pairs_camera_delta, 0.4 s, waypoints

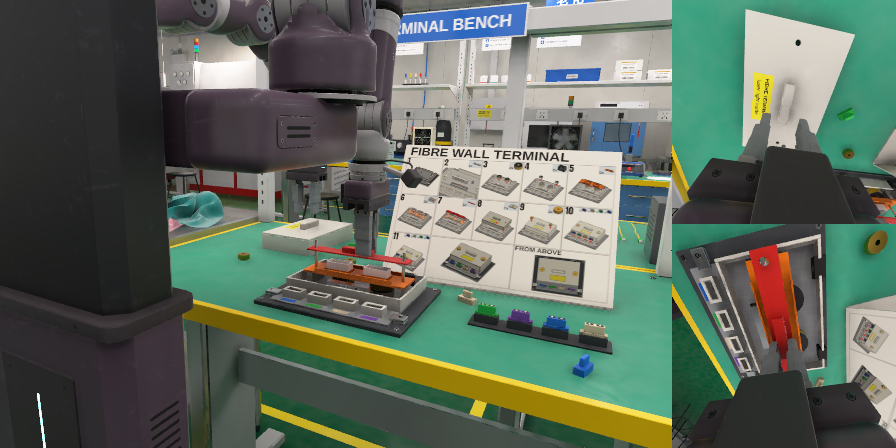R 54 42 844, -1 98 21, 47 -18 87, 13. L -76 -40 1201, -2 98 21, 87 12 -48, 38. Base. Camera 308, 2 -98 -21

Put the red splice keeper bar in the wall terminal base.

R: position x=+1 y=+0 z=-2 rotation rx=+0.1 ry=+0.0 rz=+0.2 grip=-13 | L: position x=-1 y=+0 z=+0 | base forward=+0 left=+0 turn_left=+0.0
